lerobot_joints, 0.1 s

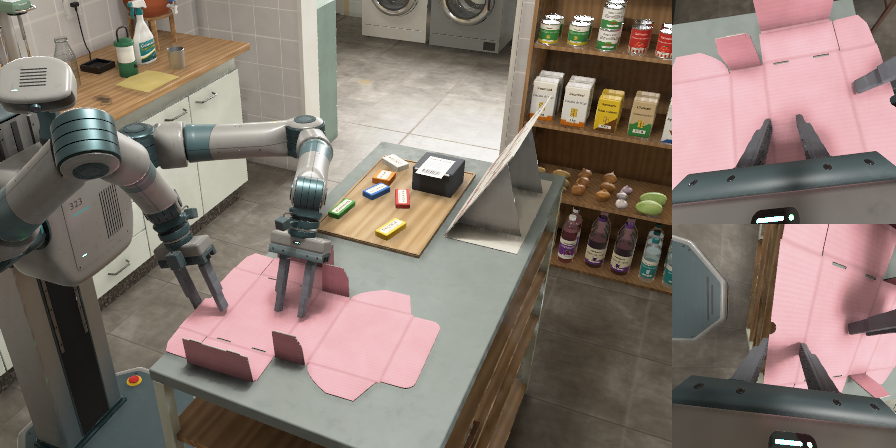R joints 134 5 -125 138 -98 52 38, 432 -24 12, 35 0 -94, 94 2 35, 57. L joints 91 33 -87 101 -79 68 -23, 608 28 19, 1 -45 -89, -100 -1 -1, 45. Torso joints 585. Base. Camera 1211 -1043 992, -35 77 -52, 91 41 -1
{"right_j1.pos": 133.5, "right_j2.pos": 5.0, "right_j3.pos": -124.6, "right_j4.pos": 138.1, "right_j5.pos": -98.3, "right_j6.pos": 51.6, "right_j7.pos": 37.7, "right_grip.pos": 44, "left_j1.pos": 91.2, "left_j2.pos": 32.7, "left_j3.pos": -87.0, "left_j4.pos": 101.0, "left_j5.pos": -78.8, "left_j6.pos": 68.5, "left_j7.pos": -22.8, "left_grip.pos": 35, "t1.pos": 585.1, "forward.pos": 0.0, "left.pos": 0.0, "turn_left.pos": 0.0}

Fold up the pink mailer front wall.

{"right_j1.pos": 135.5, "right_j2.pos": 6.2, "right_j3.pos": -124.0, "right_j4.pos": 137.1, "right_j5.pos": -95.2, "right_j6.pos": 51.5, "right_j7.pos": 34.2, "right_grip.pos": 43, "left_j1.pos": 90.6, "left_j2.pos": 32.5, "left_j3.pos": -87.5, "left_j4.pos": 101.3, "left_j5.pos": -79.3, "left_j6.pos": 68.3, "left_j7.pos": -22.5, "left_grip.pos": 36, "t1.pos": 584.8, "forward.pos": 0.1, "left.pos": 0.1, "turn_left.pos": 0.0}
